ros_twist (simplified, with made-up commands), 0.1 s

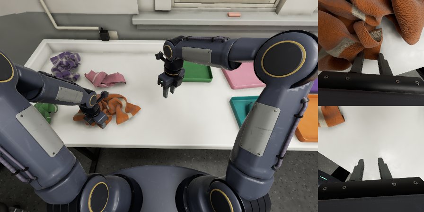R 473 -44 148, -6 6 -100, 68 -73 -8, 33. L 381 288 21, 4 6 -100, -55 -83 -7, 32. Base. Head 0 56. Camera 44 1 681, 56 0 -83, 0 -100 0

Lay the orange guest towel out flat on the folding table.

right_twist: {linear: {x: 0.000, y: 0.000, z: 0.000}, angular: {x: 0.00, y: 0.00, z: 0.00}}
right_gripper: {position: 0.033}
left_twist: {linear: {x: -0.003, y: -0.001, z: -0.027}, angular: {x: 0.00, y: 0.00, z: 0.00}}
left_gripper: {position: 0.032}
cmd_vel: {linear: {x: 0.000, y: 0.000}, angular: {z: 0.00}}
head: {pan: 0.00, tilt: 0.00}
